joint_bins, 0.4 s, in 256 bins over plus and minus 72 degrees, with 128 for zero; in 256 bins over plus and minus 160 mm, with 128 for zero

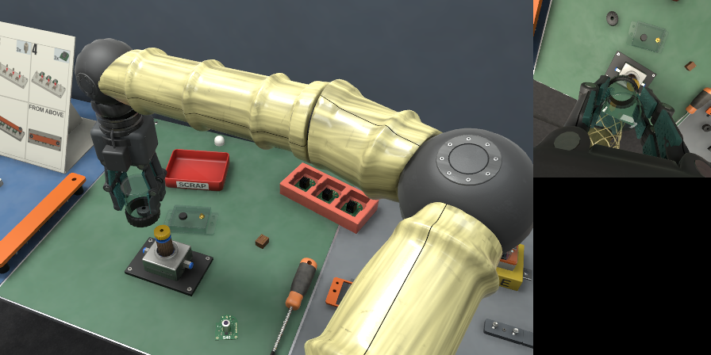R joints 112 32 74 101 -72 -83 -114, 733 -55 1011, 0 0 -100, -3 -100 0, 47. Torso joints 577. Camera 156 -339 1613, 72 9 -68, 12 -99 -1

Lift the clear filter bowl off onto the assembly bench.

131 114 123 122 134 135 199 87 128
